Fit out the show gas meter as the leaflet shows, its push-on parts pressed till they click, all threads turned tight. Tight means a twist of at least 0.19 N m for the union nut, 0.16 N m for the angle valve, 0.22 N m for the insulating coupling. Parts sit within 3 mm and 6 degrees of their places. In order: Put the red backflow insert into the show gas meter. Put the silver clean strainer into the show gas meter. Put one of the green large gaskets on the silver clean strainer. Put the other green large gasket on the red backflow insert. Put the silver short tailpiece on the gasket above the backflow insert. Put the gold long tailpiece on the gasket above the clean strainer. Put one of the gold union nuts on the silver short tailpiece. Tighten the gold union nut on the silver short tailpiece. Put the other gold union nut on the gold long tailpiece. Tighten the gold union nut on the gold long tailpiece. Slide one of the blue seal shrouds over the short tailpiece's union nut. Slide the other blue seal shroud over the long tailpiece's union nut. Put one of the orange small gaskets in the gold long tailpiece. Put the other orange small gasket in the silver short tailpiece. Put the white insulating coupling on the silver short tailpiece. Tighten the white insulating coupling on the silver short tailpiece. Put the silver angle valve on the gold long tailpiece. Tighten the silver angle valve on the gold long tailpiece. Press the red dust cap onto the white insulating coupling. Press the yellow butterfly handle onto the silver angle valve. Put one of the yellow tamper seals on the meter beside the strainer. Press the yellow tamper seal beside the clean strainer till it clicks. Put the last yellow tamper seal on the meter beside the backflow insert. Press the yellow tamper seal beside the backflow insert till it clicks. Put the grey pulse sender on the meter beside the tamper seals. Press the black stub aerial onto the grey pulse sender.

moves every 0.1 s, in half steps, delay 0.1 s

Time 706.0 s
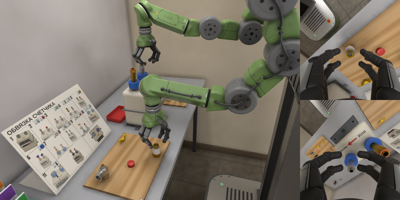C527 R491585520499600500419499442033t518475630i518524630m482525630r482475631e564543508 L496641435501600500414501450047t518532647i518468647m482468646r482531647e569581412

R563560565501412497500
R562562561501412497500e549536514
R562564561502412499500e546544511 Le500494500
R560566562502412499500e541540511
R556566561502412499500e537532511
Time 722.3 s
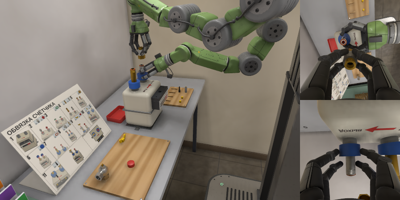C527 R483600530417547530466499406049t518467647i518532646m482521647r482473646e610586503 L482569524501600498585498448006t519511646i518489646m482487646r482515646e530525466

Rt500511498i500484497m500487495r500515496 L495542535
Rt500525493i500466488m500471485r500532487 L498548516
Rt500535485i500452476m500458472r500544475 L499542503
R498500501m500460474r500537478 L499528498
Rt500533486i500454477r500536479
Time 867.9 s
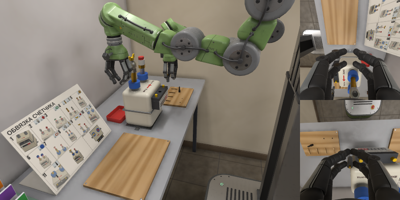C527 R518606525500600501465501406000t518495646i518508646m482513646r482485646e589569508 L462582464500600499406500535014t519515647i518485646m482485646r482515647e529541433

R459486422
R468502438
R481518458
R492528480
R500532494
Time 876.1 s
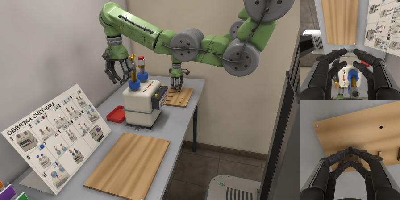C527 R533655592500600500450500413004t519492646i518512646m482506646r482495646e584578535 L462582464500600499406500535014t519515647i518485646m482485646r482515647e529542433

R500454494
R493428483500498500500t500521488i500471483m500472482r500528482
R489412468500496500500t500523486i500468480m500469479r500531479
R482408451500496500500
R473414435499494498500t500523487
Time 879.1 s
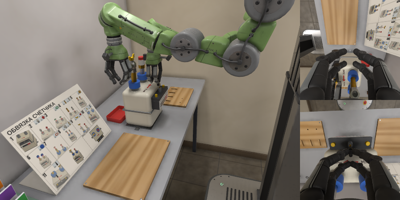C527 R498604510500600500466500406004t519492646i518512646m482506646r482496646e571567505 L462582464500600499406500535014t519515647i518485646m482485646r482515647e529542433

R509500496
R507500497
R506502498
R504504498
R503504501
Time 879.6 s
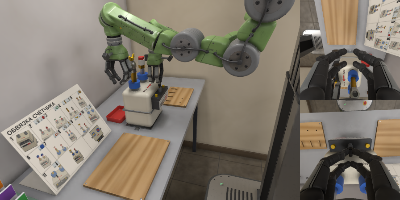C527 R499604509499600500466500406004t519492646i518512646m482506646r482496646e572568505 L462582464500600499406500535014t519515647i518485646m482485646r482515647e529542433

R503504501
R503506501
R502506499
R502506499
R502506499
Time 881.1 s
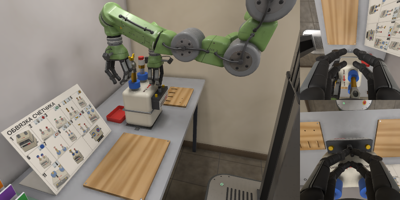C527 R499607509499600499466499406001t519494645i518511645m482506645r482496645e572571505 L462582463500600500406500535014t519515647i518485646m482485646r482515647e529542433

hold
hold
hold
hold
hold
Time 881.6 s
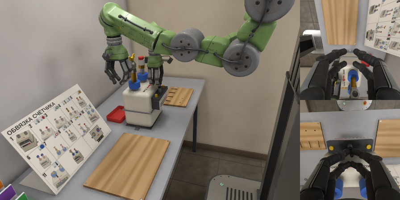C527 R499607509500600500466500406002t519494645i518511646m482506645r482496645e572570505 L462582464500600500406500535014t519515647i518485646m482485646r482515647e529542433

hold
R503500501t500513494i500480491m500482490r500518490
Rt500501499i500498499m500498499r500502499
R504498500t500499500i500501500m500501500r500499500
Rt500499499i500501500m500501500r500499500
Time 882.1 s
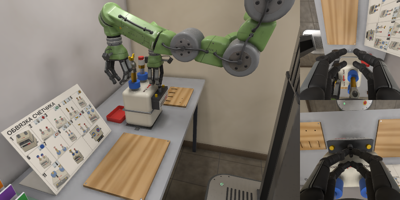C527 R499607510500600500466500406005t518492646i518513646m482507646r482495646e572570505 L462582464500600499406500535014t519515647i518485646m482485646r482515647e529542433

Rt500499500i500501500m500501500r500499500
R502496499t500499500i500502500m500502500r500498500
R502480499t500494500i500506500m500507500r500491500
R503460501t500493500i500507500m500507500
R502444506i500504500m500507500r500492500
R502438514i500500501m500504501r500496501
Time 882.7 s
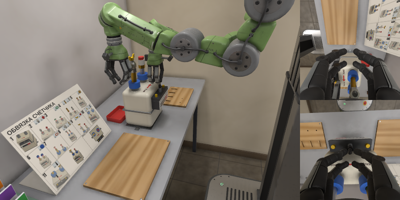C527 R499603510499600500466500406017t518486646i518518646m482513646r482488646e572567505 L462582464500600499406500535014t519515647i518485646m482485646r482515647e529542433

R503438538i500497501
R503446564r500499501
R501456586t500500501i500498500
R500464600
R500472604
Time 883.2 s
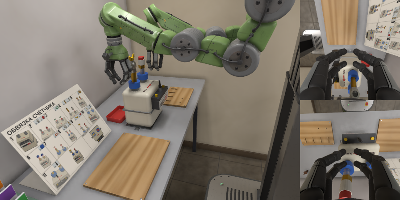C527 R499588523499600500466500406018t518483646i518517647m482517647r482483647e570554510 L462582464500600500406500535014t519515647i518485646m482485646r482515647e529542433

R502478605
R502482605
R501484603
R503488596
R503490585
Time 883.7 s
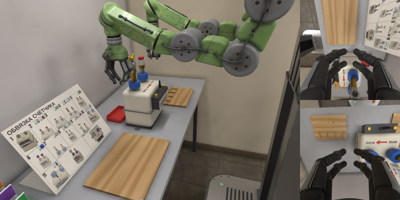C527 R499583551500600499466499406018t518483647i518517647m482517647r482483647e566547523 L462582464500600499406500535014t519515647i518485646m482485646r482515647e529542433

R501492566
R501494545
R502498521
hold
hold
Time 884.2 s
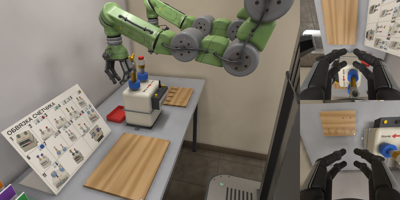C527 R499582568500600500466500406018t518483647i518517647m482517647r482483647e562544531 L462582464500600499406500535014t519515647i518485646m482485646r482515647e529542433

hold
hold
hold
hold
hold
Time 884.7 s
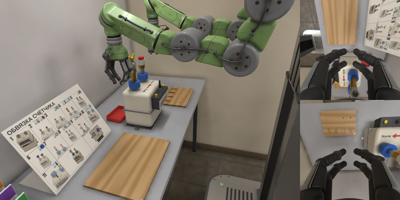C527 R499582567500600500466500406018t518483647i518517647m482517647r482483647e563545531 L462582464500600499406500535014t519515647i518485646m482485646r482515647e529542433

hold
hold
hold
hold
hold
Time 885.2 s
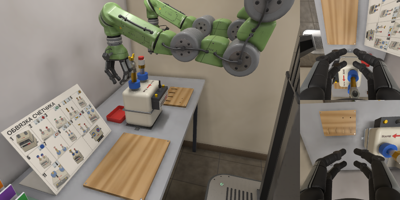C527 R499582567500600500466500406018t518483647i518517647m482517647r482483647e563545531 L462582464500600499406500535014t519515647i518485646m482485646r482515647e529542433

done
